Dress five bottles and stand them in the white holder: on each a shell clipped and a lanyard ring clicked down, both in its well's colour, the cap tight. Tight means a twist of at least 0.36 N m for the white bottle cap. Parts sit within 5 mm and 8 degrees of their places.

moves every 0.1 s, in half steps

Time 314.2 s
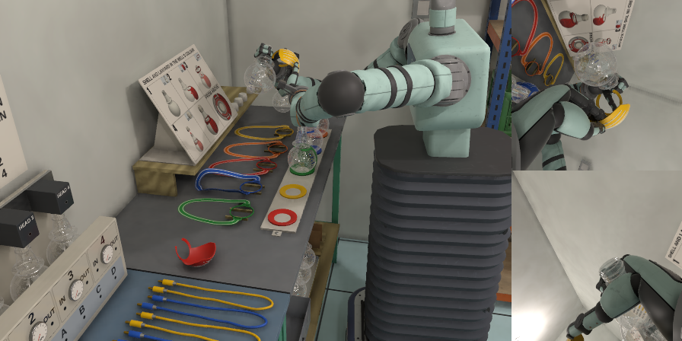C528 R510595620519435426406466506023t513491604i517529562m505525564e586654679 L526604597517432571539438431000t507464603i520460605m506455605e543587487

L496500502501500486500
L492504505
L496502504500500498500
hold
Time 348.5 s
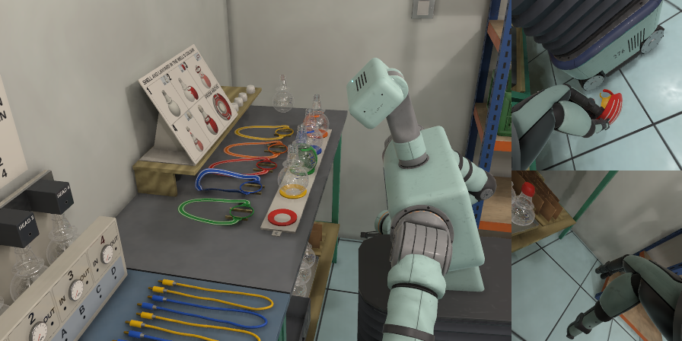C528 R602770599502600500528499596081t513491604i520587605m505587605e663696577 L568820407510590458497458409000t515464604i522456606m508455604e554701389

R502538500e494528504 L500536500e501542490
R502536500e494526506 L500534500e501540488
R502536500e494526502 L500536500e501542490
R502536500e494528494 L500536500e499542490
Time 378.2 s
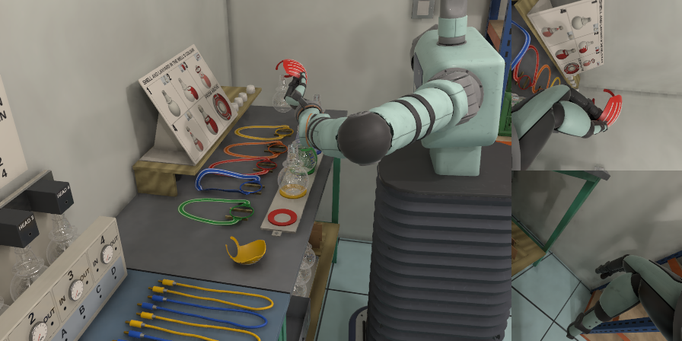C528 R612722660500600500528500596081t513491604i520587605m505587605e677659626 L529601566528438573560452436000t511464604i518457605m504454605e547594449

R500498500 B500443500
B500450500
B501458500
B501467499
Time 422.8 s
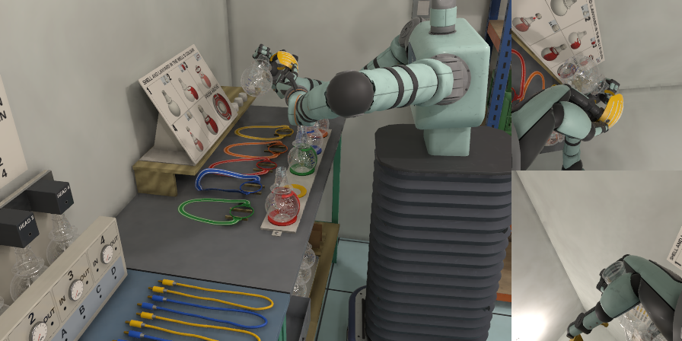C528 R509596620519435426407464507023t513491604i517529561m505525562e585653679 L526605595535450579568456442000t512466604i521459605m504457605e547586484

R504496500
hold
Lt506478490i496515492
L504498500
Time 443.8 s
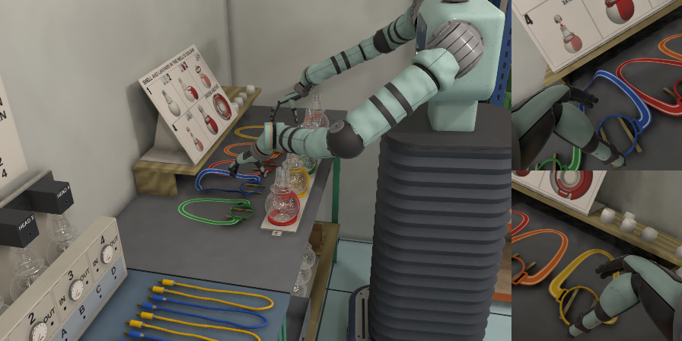C528 R524688702488591461406501533081t513491604i520587605m505588605e619618710 L491688593507595530598499478081t512509604i520413605m506412605e552625516

R502498498
hold
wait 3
R500494496 L500498496
hold
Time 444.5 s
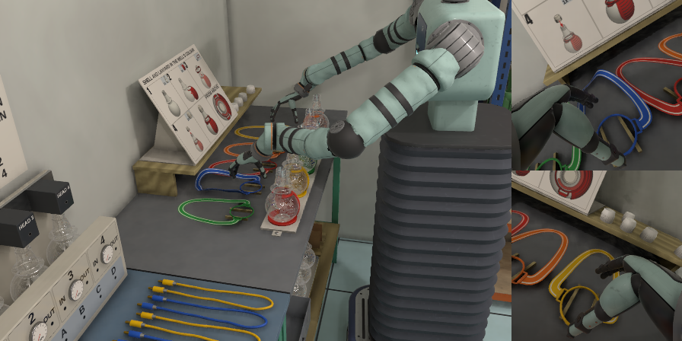C528 R524688702488591461406501533081t513491604i520587605m505588605e619618710 L491688593507595530598499478081t512509604i520413605m506412605e552626516

L502496496
hold
hold
Rt506498500i498501500m498510499
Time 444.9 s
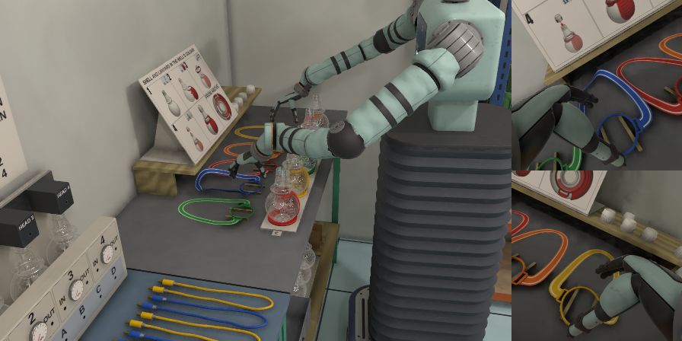C528 R524688702488591461406501533081t513491604i520587605m505588605e619618710 L491688593507595530598499478081t512509604i520413605m506412605e552626516

Rm498518495
Rm499519494
Rm500519491
Rm500516491
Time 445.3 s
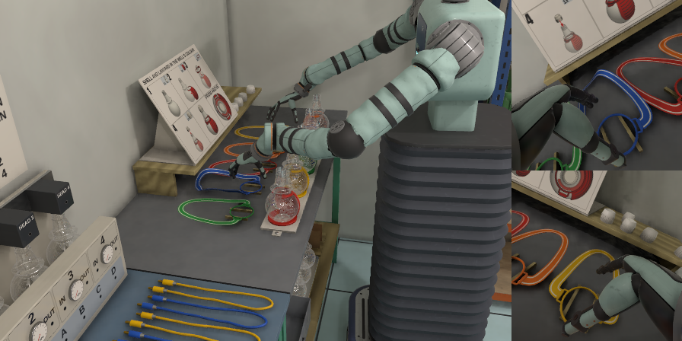C528 R524688702488591461406501533081t519490604i518588605m504611598e619618710 L491688593507595530598499478081t512509604i520413605m506412605e552626516

Rm500513493
Rm500509494
Rm500507496
Rm500506495
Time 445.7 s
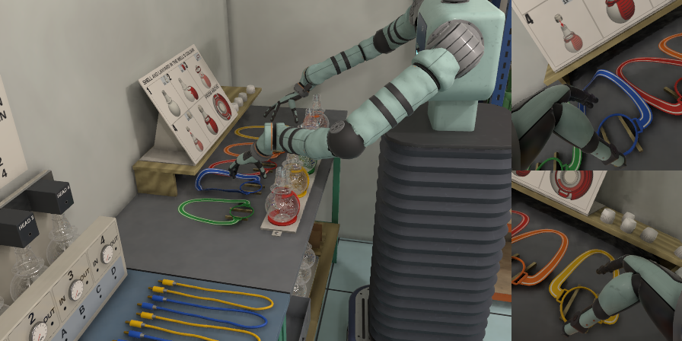C528 R524688702488591461406501533081t519489603i518588605m504623590e619618710 L491688593507595530598499478081t512509604i520413605m506412605e552626516

Rm500505496
Rm500504496
Rm500503497
Lt507501500i497499500m498491499
Lm498487497
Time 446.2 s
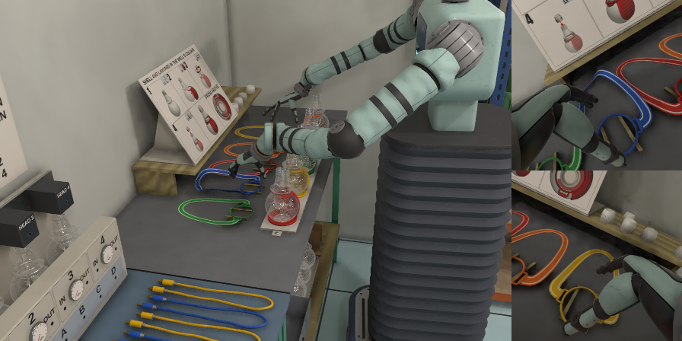C528 R524688702488591461406501533081t519490603i518588605m504628586e619618710 L491688593507595530598499478081t513509604i520412605m505411605e552626516

Lt506501500m498487496
Lm499487495
Lm500487494
Lm500487493
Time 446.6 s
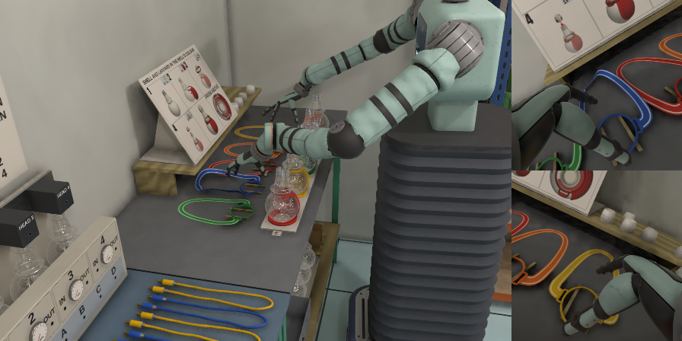C528 R524688702488591461406501533081t519490603i518588605m504629586e619618710 L491688593507595530598499478081t519510604i517413605m504394600e552626516

Lm500488493
Lm500491495
Lm500494496
Lm500495497
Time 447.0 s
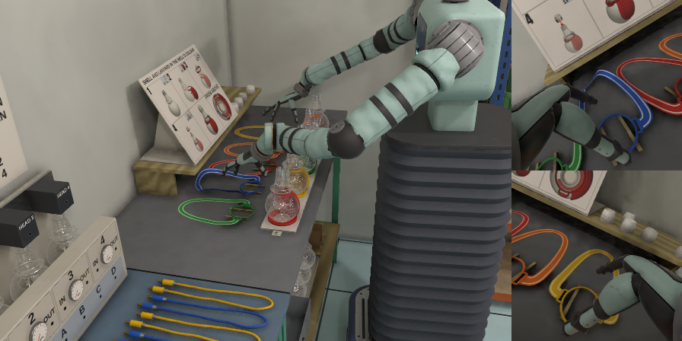C528 R524688702488591461406501533081t519490603i518588605m504629586e619618710 L491688593507595530598499478081t519510604i517413605m504381593e552626516

Lm500495497
hold
Lm500496497
R500498498 L502500498m500498498
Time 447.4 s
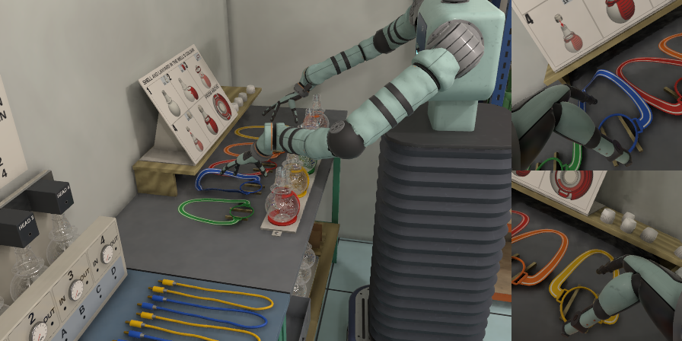C528 R524688702488591461406501533081t519490603i518588605m504629586e619618710 L491688593507595530598499478081t519510604i517413605m504376590e552626516

R502516500 L502518498496504502500m500498498
R502534500 L500534498492508501500
R502538500 L500536498494508502500
R502534500 L500532498496504502500
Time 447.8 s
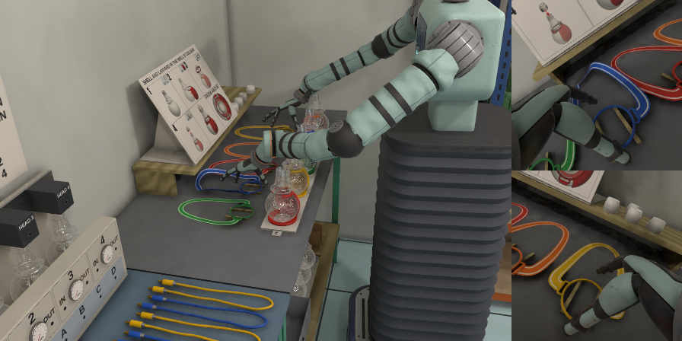C528 R524696703488591461406501533081t519490603i518588605m504629585e617622708 L491695593508596525596499474081t519510604i517413605m504374588e552627519

R502524500 L500524498498502502500m500499500
R502514498 L502516498
R502506498 Lm500499499
Lm500498498
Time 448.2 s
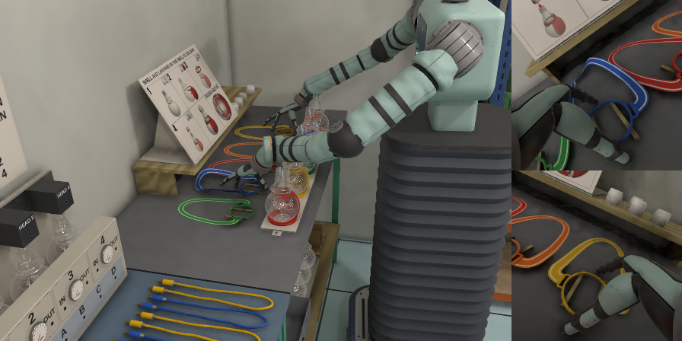C528 R524699703487591461406501533081t519490603i518588605m504629585e616624705 L491699593507597525596500473081t519510603i517413605m504373587e553628522

L502498498
hold
Rt499499499i500503499
Rt498503501i501498501
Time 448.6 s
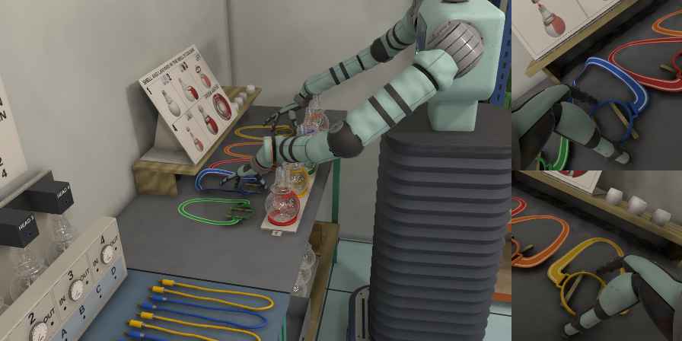C528 R524699703488591461406501533081t518489603i518589604m504629585e616624705 L491699593507597525596500473081t519510603i517413605m503371585e553628522

Rt497512503i502494502
Rt498510503i503494502
Rt497510503i502494502
Rt498510502i501494502
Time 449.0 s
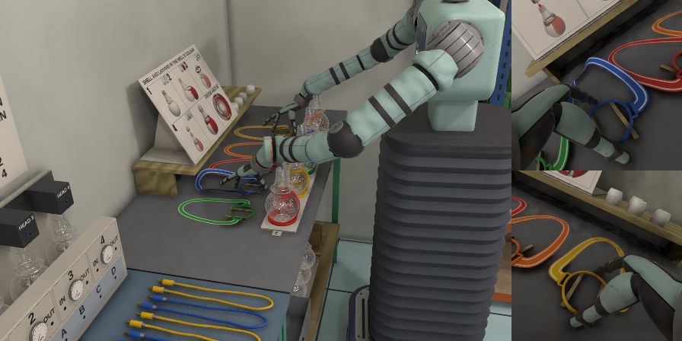C528 R524699703488591461406501533081t515500606i521583606m504629585e616624705 L491699593507597525596500473081t519510603i517413605m503371585e553628522

Rt499511501i500494501
Rt499511501i501494501
Rt499511501i501494501
hold
